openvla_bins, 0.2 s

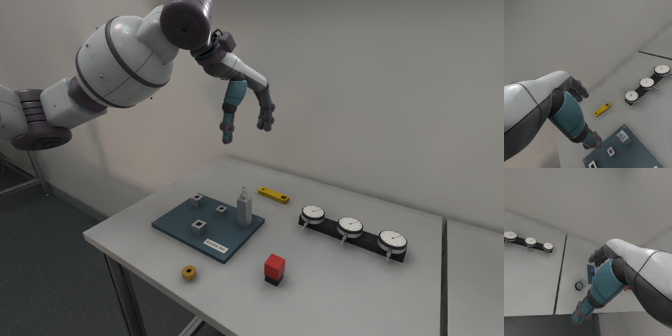R 247 57 203, 0 89 45, 81 -26 53, 119, tips 21 -13 152, 30 130 154, 6 130 155. L -10 -89 617, 0 89 45, -71 32 -63, 98, tips 22 1 154, 30 -117 155, 6 -118 155. Camera 439, 0 -89 -45

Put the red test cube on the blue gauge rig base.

128 128 128 128 128 128 255 128 128 128 128 128 128 128 128 128 137 159 110 128 120 124 181 128 125 128 128 133 128 128 133 128
